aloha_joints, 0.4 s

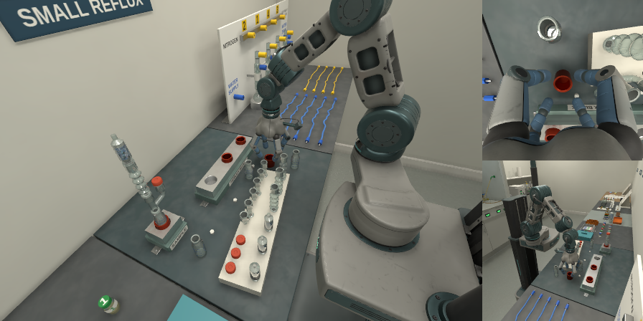R joints 78 -66 21 122 0 38 -57, 419 -228 71, 0 0 -100, 70 71 0, 63, tips 0 -41 158, 42 0 157, 0 41 157, -41 0 157. Torso joints 593. Base. Camera 193 390 604, 38 -65 -66, -89 -45 -7
[1.355, -1.152, 0.360, 2.122, -0.001, 0.658, -0.993, 0.39, 0.000, -0.041, 0.158, 0.042, 0.000, 0.157, 0.000, 0.041, 0.157, -0.041, 0.000, 0.157, 0.593, 0.000, 0.000, 0.000]

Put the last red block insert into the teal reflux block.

[1.348, -1.147, 0.420, 2.130, 0.000, 0.590, -0.994, 0.25, 0.000, -0.028, 0.158, 0.030, 0.000, 0.157, 0.000, 0.030, 0.157, -0.029, 0.000, 0.157, 0.593, 0.000, 0.000, 0.000]
